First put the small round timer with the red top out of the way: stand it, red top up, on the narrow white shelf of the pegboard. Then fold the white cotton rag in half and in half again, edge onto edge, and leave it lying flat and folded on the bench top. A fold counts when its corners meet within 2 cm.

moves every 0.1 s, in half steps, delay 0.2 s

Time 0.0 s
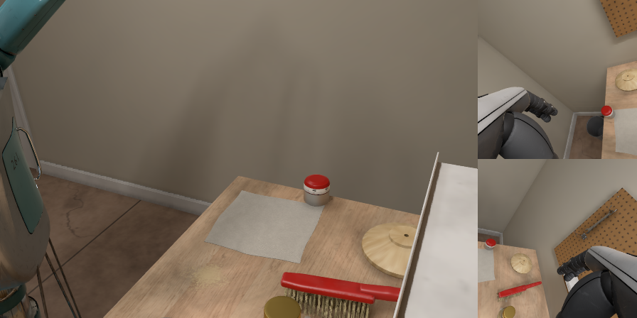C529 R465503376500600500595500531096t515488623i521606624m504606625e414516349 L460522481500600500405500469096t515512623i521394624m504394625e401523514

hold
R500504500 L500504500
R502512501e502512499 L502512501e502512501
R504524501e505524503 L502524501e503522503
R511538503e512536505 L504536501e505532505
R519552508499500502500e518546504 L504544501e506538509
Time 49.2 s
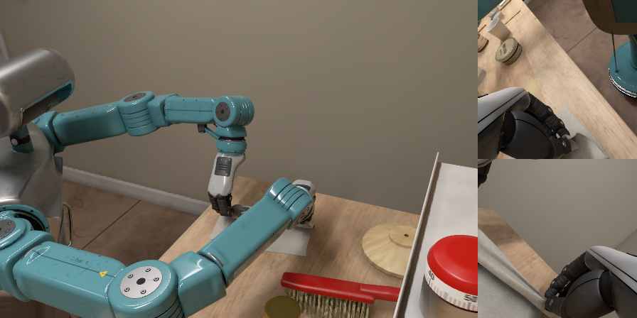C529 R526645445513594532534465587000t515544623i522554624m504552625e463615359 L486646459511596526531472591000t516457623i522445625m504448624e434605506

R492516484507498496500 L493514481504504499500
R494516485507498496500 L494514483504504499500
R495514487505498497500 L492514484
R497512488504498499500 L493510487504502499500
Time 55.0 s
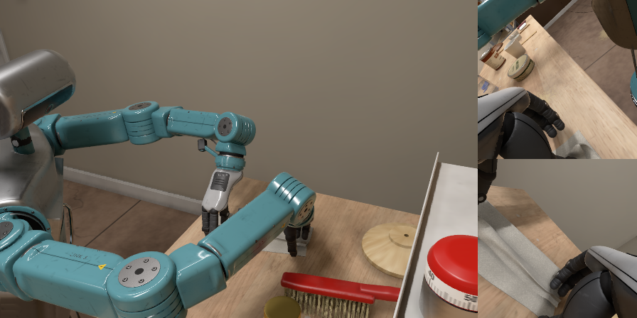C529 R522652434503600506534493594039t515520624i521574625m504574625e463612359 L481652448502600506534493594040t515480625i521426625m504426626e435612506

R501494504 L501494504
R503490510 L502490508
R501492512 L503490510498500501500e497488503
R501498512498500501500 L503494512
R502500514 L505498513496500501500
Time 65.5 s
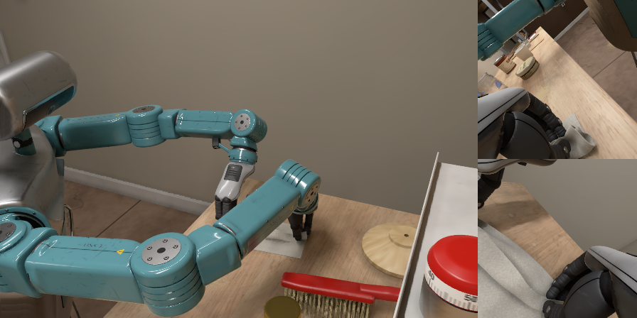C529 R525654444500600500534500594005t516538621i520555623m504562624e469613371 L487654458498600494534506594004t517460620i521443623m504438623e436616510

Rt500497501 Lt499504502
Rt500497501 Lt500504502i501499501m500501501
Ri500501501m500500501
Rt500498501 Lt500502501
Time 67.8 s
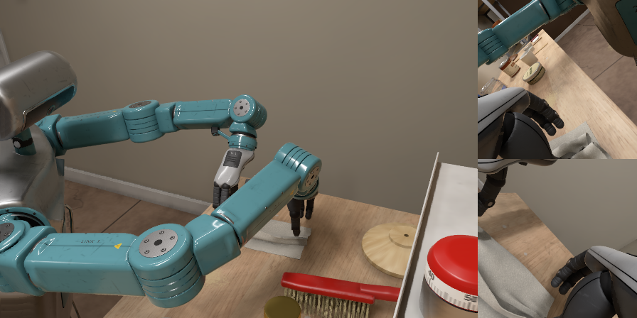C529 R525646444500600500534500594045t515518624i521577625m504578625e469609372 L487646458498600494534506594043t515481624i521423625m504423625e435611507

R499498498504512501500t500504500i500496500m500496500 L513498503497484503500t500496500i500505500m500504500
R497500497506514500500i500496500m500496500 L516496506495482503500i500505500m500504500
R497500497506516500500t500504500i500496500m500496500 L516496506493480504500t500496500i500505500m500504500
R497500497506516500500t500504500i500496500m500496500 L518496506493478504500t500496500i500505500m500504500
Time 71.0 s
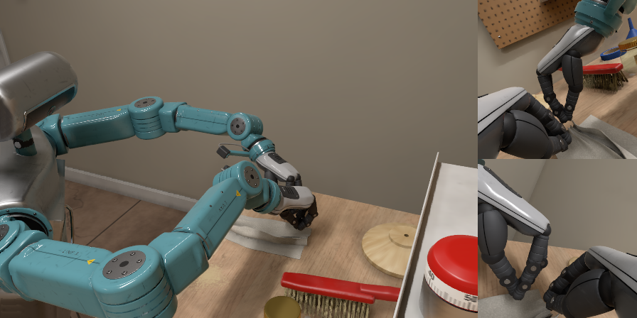C529 R523645441511595529595481524000t514547623i522551625m506551624e461606356 L518646453504590458420529553000t513453623i521451625m505449624e435615521

R499530498 L501528502t506472484i497522488m501509495
R499516498 L500518500t506478489i498517492m502506497
L500506500t506479489i498515492
Lt506476487i498517491m501508496
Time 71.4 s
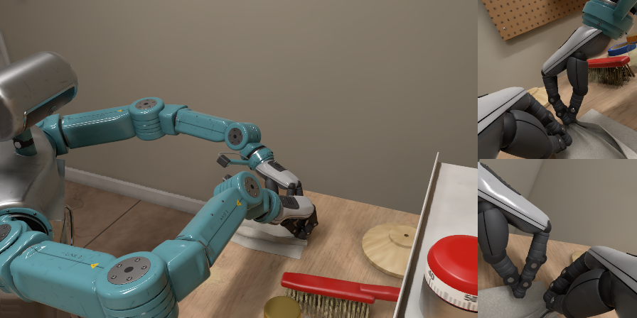C529 R523651441511595528595482524000t514547623i522551625m506551624e461608356 L518652453506590457417529549000t512451622i521453624m503449624e435616523

R500500500 Lm501509495
Lt507474486i498519490m501510495
Lt507474485m501510494
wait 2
Lt507473484i497520489m501511494
Lt507472483i497520488
Li497521488
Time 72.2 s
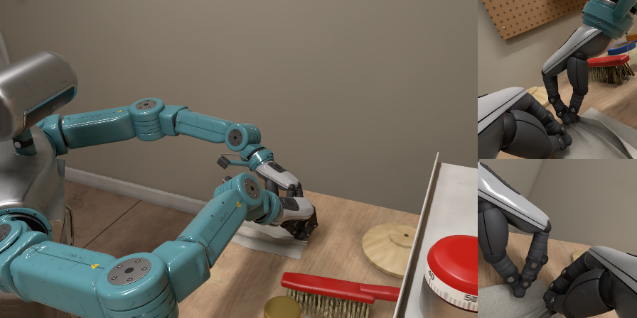C529 R523651441511595528595482524000t514547623i522551625m506551624e461609356 L518652453506590457418529549000t513451622i521453624m504448625e435617523

L500502500i497520488
L500506500
L500512500
L500514500
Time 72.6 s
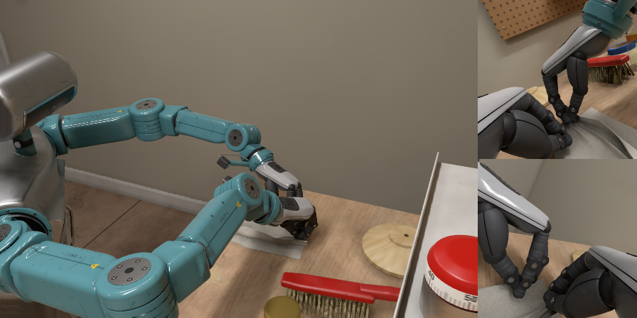C529 R523651441511595528595482524000t514547623i522551625m506551624e461609356 L518652453506590457418529549000t513450622i521453624m506447625e435617523

L500512500i497522488
L500508500
L500508500
hold
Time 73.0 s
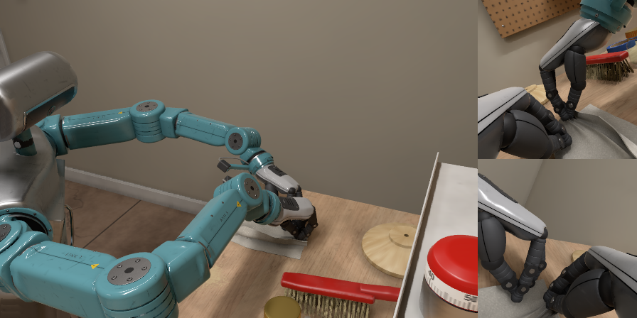C529 R523651441511595528595482524000t514547623i522551625m506551624e461609356 L518654453506590456418529549000t513450622i521453624m506447625e435618523

L500506500
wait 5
R499502498
R499506496
R499508496
R500506494
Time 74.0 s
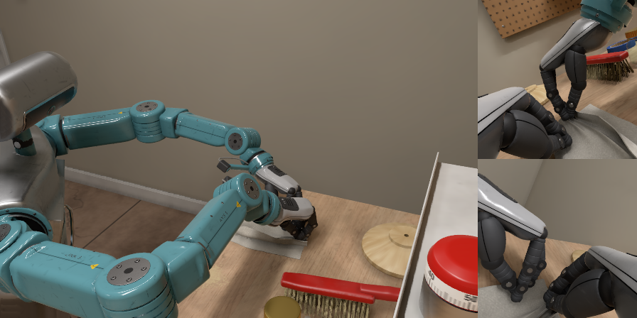C529 R523652441511595528595482524000t514547623i522551625m506551624e461609356 L518654453506590456418529549000t513450622i521453624m506447625e435618523

R500504492
R498504492
R497504490
R497502488
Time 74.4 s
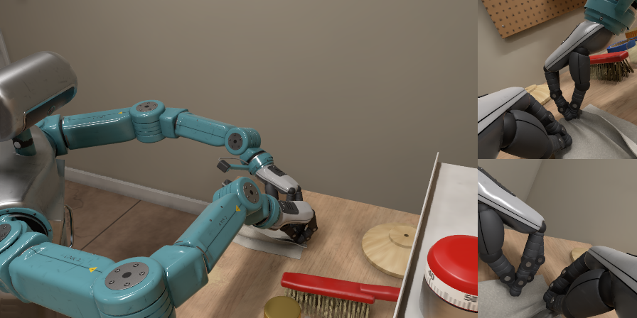C529 R523653439511595528595482523000t514547623i522551625m506551624e460610355 L518654453506590456418529549000t513450622i521453624m506447625e435618523

R495502489
R496500491
R496502491
R497502488
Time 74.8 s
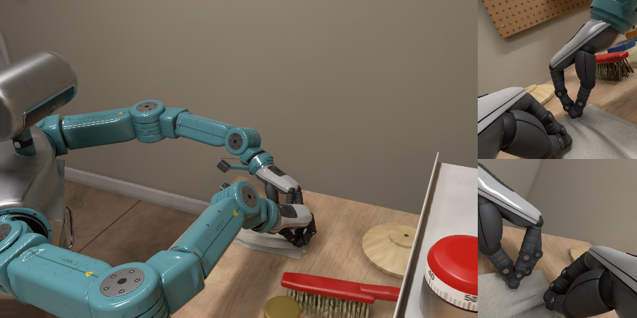C529 R522653437511595528595482524000t514547623i522551625m506551624e459610353 L518654453506590456418529549000t513450622i521453624m506447625e435618523

R498502492
hold
hold
hold
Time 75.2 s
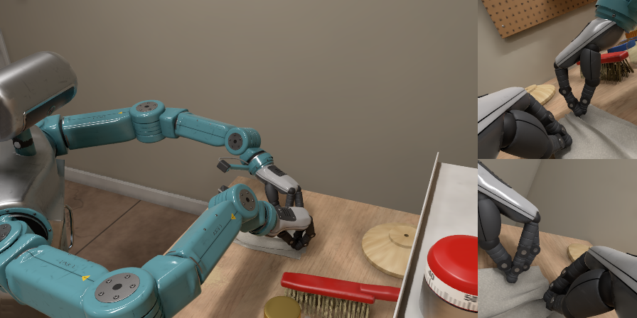C529 R521653436511595528595482524000t514547623i522551625m506551624e458611351 L518654453506590456418529549000t513450622i521453624m506447625e435618523

hold
R502504499
R502506499
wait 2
R500504500
hold
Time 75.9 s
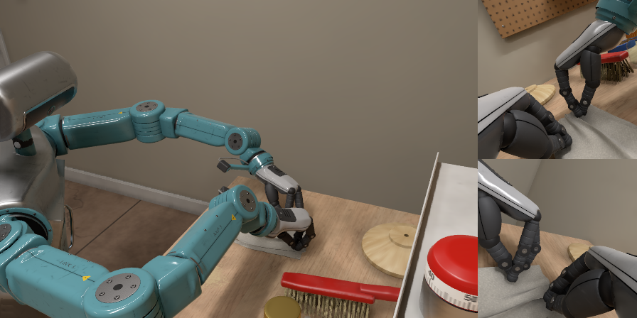C529 R521654436511595528595481524000t514547623i522551625m506551624e458611351 L518654453506590456418529549000t513450622i521453624m506447625e435618523

hold
R499502498
R498502494
R498502492
R498502492
R497502490
R497502490
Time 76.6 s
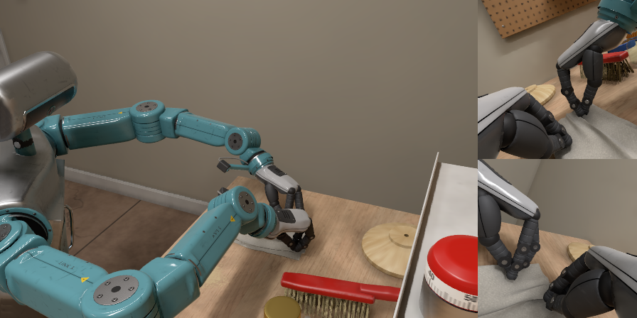C529 R521654435511595528595481524000t514547623i522551625m506551624e457611350 L518654453506590456418529549000t513450622i521453624m506447625e435618523

R497502490
R499502490
R500502492
hold
